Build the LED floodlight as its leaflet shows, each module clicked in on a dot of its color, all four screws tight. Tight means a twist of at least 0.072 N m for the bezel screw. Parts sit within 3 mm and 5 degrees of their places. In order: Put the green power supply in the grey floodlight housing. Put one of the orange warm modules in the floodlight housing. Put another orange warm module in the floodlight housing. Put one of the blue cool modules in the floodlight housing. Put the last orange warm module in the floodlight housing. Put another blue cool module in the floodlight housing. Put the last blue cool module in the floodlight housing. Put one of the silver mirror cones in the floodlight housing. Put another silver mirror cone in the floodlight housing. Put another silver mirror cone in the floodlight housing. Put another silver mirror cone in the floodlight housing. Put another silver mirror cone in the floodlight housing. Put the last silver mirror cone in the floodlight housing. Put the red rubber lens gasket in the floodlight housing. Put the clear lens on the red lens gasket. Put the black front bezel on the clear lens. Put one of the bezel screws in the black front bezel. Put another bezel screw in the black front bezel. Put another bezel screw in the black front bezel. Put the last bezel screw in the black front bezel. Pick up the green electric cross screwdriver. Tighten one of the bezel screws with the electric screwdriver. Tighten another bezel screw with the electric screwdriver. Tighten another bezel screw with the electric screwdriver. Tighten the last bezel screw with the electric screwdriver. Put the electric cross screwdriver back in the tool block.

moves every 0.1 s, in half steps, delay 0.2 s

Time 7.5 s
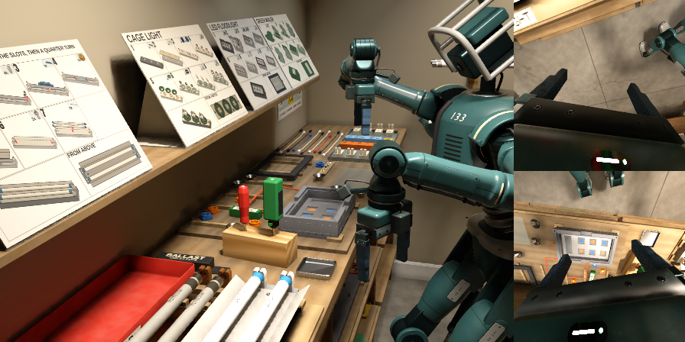C517 R571592642500600501501501400110e579565713 L558627499500600500574500567110e629593496

B514499536
B510499526
B506500516
hold
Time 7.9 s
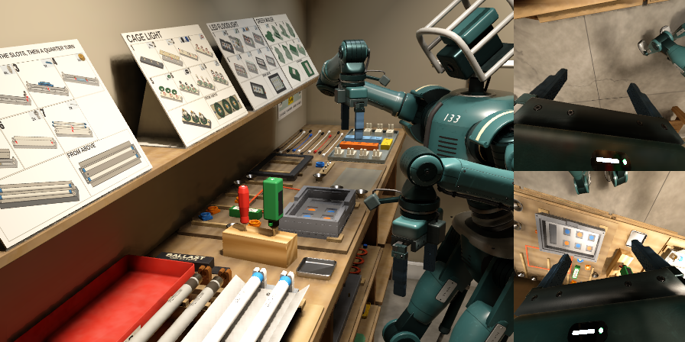C517 R563592631500600501514501401110e560565701 L569627487500600500565500576110e640593494

hold
hold
hold
hold
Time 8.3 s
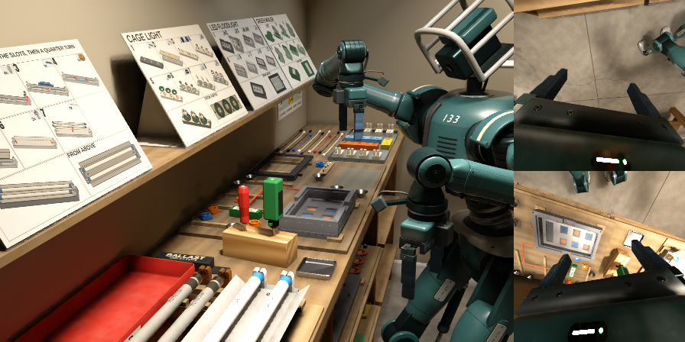C517 R562592629500600501516501401110e556565699 L571627486500600500563500578110e642593493

R494502505498508499500
R486508513496516501500e509494528
R472524523489532501500e522484559
R461538534485546500500e527494577
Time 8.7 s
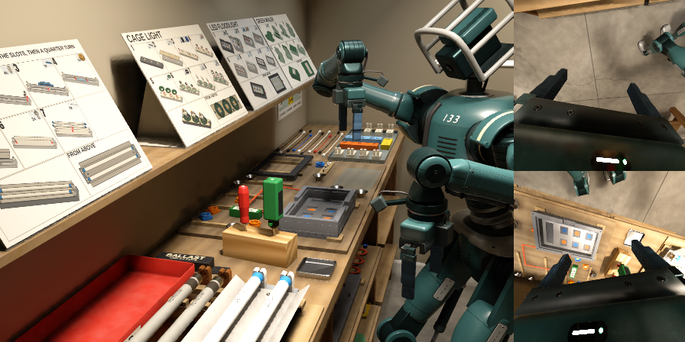C517 R561592629500600499512499401110e556565699 L571627486500600500563500578110e642593493

R450548544482558499500e524520580
R443556546479566500500
R437562550478568504500
R437564552477566508500
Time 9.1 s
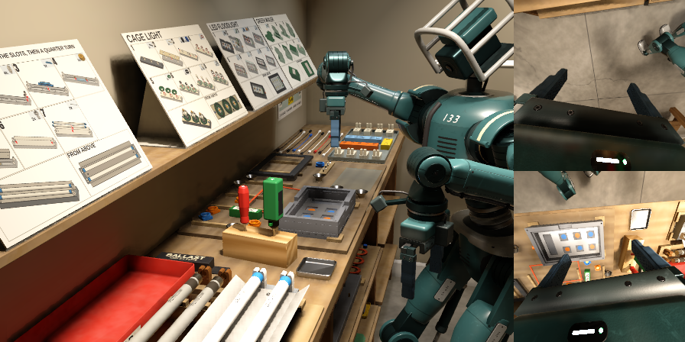C517 R552601637498599488475488404110e561565714 L570627486500600500563500578110e642593493

R432566555475566514500
R426570560473562519500
R424572561472562523500
R424570561473562521500
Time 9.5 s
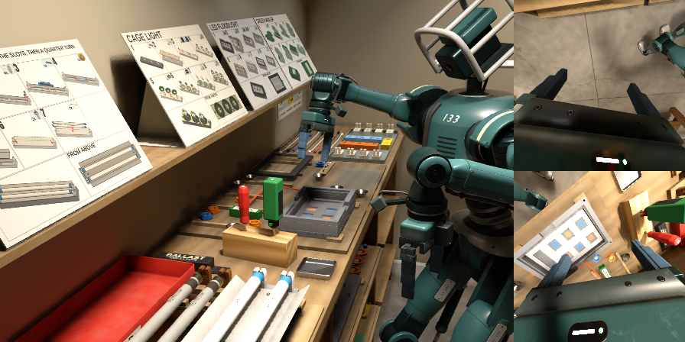C517 R537616649481595475434469432110e568576731 L570627486500600500563500578110e642593493

R422568558472558510500
R422568554470554497500
R420570552466550480500
R419568547462546468500
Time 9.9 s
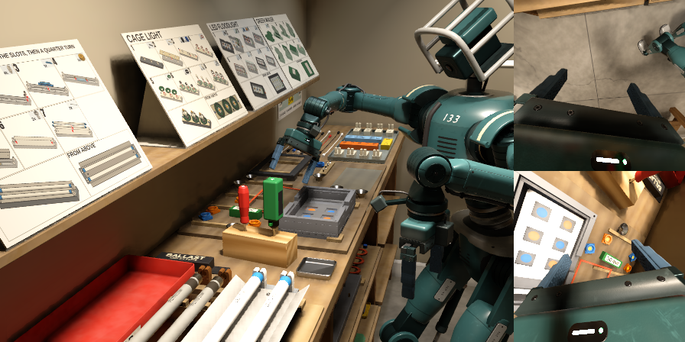C517 R520631661459586469416451476110e579587744 L571627486500600500563500578110e642593493

R419566543458544465500
R420562539456542464500
R425556536460538465500
R435548531467532471500
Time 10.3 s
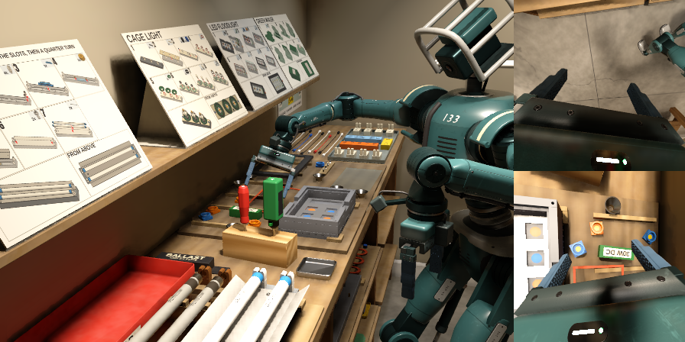C517 R503647671467584458406473520110e579594744 L570627486500600500563500578110e642593493

R455536520477522481500
R472524510484514489500
R487512502
R496504499498502499500
